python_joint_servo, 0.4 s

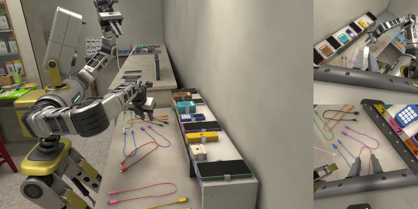R joints 108 38 -95 114 101 -60 8, 417 -20 180, 18 46 -87, 93 -37 0, 31. L joints 130 49 -51 92 123 -107 18, 305 180 531, 42 -56 -71, -80 -59 -1, 15. Torso joints 331. Base. Camera 472 -953 610, -1 93 -37, 100 -1 -6
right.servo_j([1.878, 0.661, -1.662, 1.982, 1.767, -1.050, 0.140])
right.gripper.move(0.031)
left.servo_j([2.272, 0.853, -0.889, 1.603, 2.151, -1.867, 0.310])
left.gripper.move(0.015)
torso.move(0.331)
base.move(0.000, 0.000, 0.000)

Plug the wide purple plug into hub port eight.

right.servo_j([1.797, 0.480, -1.634, 1.852, 1.836, -1.033, -0.116])
left.servo_j([2.247, 0.949, -0.853, 1.585, 2.143, -1.900, 0.244])
left.gripper.move(0.000)
